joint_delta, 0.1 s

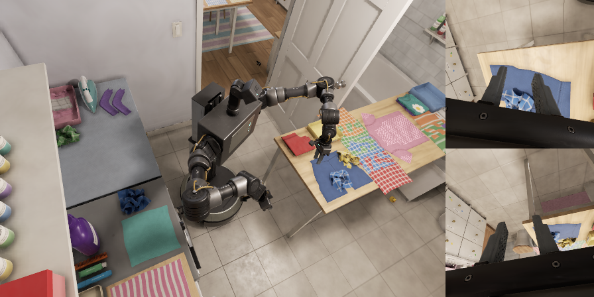R joints 135 50 -117 133 -53 8 122, 468 -219 1069, 35 36 -87, -81 58 -8, 38. L joints 115 40 -101 108 -72 14 21, 547 221 1032, 20 -24 -95, -61 73 -31, 38. Torso joints 679. Base. Camera 497 -802 2238, -28 49 -83, 78 61 9

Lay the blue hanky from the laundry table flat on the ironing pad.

R503502501505499499504500 L502502501506499499504500 B553502542
